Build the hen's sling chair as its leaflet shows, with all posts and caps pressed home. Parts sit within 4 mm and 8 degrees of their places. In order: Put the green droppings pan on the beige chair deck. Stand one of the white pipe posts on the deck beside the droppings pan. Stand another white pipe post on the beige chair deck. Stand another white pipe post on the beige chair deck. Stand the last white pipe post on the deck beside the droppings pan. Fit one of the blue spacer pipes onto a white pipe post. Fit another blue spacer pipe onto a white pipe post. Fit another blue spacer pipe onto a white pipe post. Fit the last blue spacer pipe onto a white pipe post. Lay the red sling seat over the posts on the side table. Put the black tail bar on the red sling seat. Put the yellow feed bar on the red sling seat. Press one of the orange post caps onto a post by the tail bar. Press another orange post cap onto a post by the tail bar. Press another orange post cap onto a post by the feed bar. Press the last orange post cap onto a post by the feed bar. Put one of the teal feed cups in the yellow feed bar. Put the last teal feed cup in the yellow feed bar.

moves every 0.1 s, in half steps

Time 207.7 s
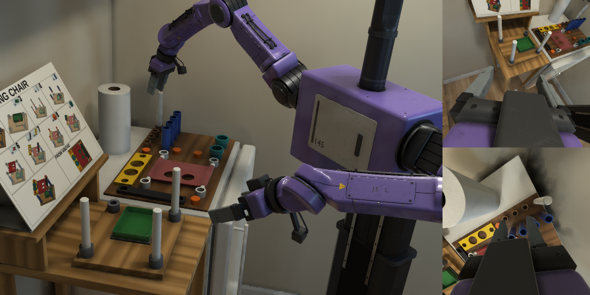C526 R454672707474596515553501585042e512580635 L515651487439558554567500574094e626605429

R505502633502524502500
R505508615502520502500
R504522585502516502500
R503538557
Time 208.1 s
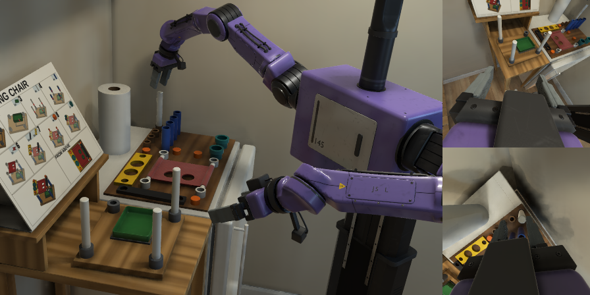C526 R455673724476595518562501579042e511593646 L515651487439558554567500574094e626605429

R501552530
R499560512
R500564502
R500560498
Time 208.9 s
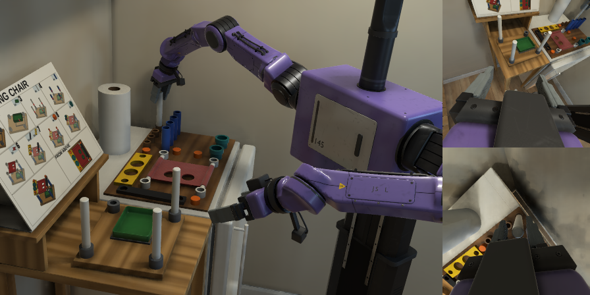C526 R455689726476595519563501578042e510603651 L515651487439558554567500574094e626605429

R500504500
hold
hold
hold
R500500500500500500460
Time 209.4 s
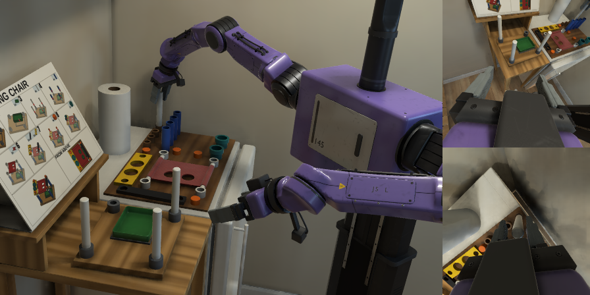C526 R455689726476595519563501578042e510603651 L515651487439558554567500574094e626605429

R500500500500500500460
R500500500500500500470
R500498498
hold
hold
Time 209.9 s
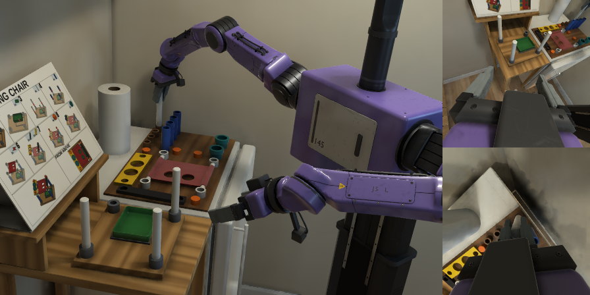C526 R455689726476595519563501578020e510603651 L515651487439558554567500574094e626605429

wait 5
R498498498
hold
hold
R500490498
R500480500
R502460500
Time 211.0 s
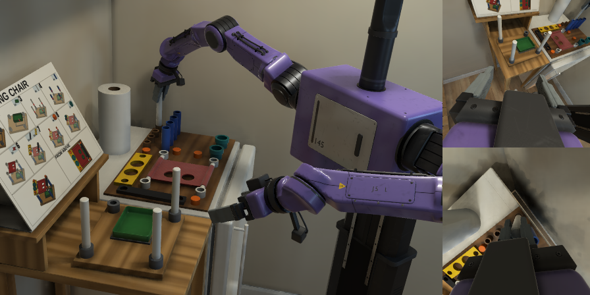C526 R455688726476595519563500578020e510602650 L515651487439558554567500574094e626605429

R502442498
R503422486500498500500
R501412468500496500500
R496422433500488500500
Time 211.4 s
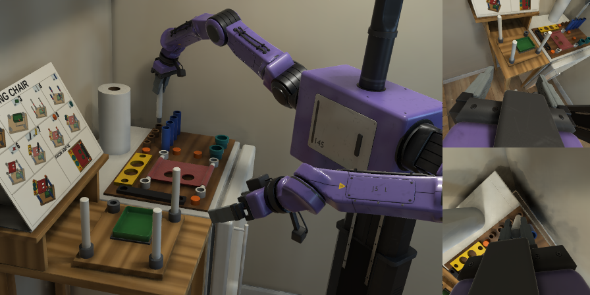C526 R455678725475595519562501578020e510596648 L515651487439558554567500574094e626605429

R490442399500482500500
R485468368500478498500
R484484352500476498500
R487494346500474498500
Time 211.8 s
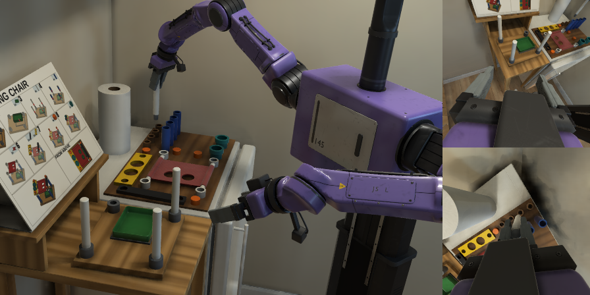C526 R453671708473595517554500584020e511582637 L515651487439558554567500574094e626605429

R489500346498472498500
R487500346498472498500e512446421
R483500344498472498500e509454423
R483500342498474500500e512458421
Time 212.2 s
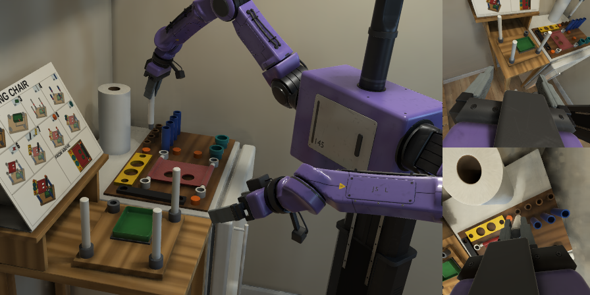C526 R451670685472595513542500591020e513572624 L515651487439558554567500574094e626605429

R485502342498474500500e515460427
R487502344500474500500
R484502348500472498500
R480500347500472498500
